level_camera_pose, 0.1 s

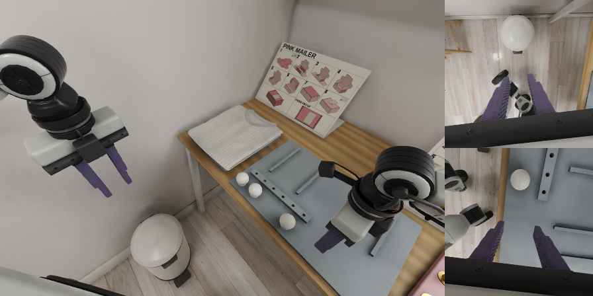R 258 480 160, 0 100 0, 78 0 63, 60. L -236 361 233, 0 100 0, 69 0 72, 36. Base. Camera 585, 0 73 69, 100 0 0
R564620290500600500578500563060 L441590308500600500569500572036 B500500500

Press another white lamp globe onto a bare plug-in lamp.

R556620299500600500578500563060
